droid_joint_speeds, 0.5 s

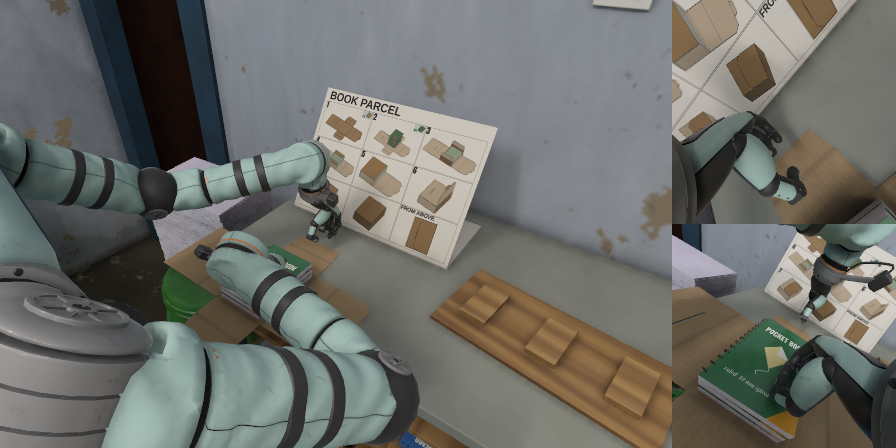R joints 54 25 -74 111 42 -87 118, 391 68 853, -5 31 -95, 99 17 1, 0, tips 16 33 86, 17 43 87, 6 38 52. L joints 54 14 -26 63 59 -108 75, 573 109 844, -38 -6 -92, -91 -15 38, 25, tips 13 -13 90, 13 -65 91, 5 -36 63. Torso joints 275. Base. Camera 73 -474 1433, 56 60 -58, 73 -68 0

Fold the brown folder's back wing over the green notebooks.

[0.00, 0.00, 0.00, -0.02, -0.01, 0.03, -0.01, 1.00, 0.000, 0.000, 0.000, 0.000, 0.000, 0.000, 0.000, 0.000, 0.000, -0.28, 0.09, -0.21, 0.43, -0.49, 0.35, 0.12, 0.69, 0.000, 0.000, 0.000, 0.000, 0.000, 0.000, 0.000, 0.000, 0.000, 0.000, 0.000, 0.000, 0.000]
